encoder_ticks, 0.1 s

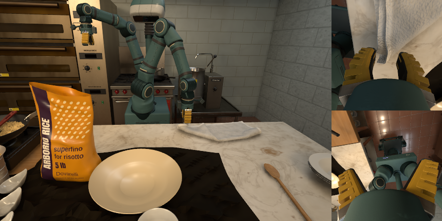R joints -44 19 6 77 -15 100 49, 391 48 448, 0 0 -100, 0 -100 0, 87. L joints 47 -26 -90 138 -22 30 58, -192 366 73, 0 0 -100, 1 100 0, 42. Torso joints 128. Camera 5 1302 490, -8 -93 -36, -100 8 2
1553,2265,2116,2921,1876,3180,2605,87,2587,1755,1029,3622,1798,2388,2704,42,128

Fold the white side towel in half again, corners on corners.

1552,2266,2117,2920,1877,3181,2606,87,2612,1744,1059,3584,1810,2441,2688,40,127
